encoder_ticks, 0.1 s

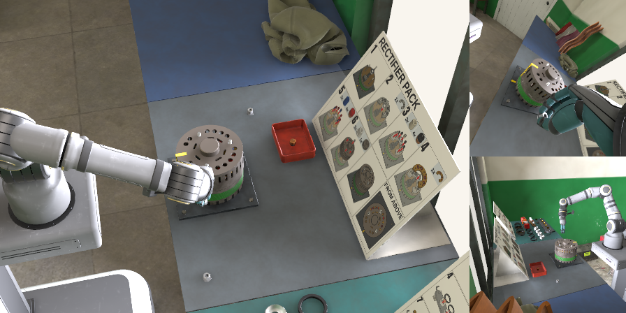R joints 94 31 69 102 9 65 -93, 405 -149 141, 0 0 -100, 48 88 0, 6, tips 13 31 104, 20 48 105, 5 51 105. Torso joints 495. Base. Camera 315 -1001 1279, 12 64 -76, 98 -21 -2
3120,2404,2834,3209,2147,2793,989,6,13,31,104,20,48,105,5,51,105,495,0,0,2048

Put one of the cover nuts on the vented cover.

3053,2443,2832,3151,2104,2876,950,0,13,39,101,19,45,103,5,44,102,495,0,0,2048
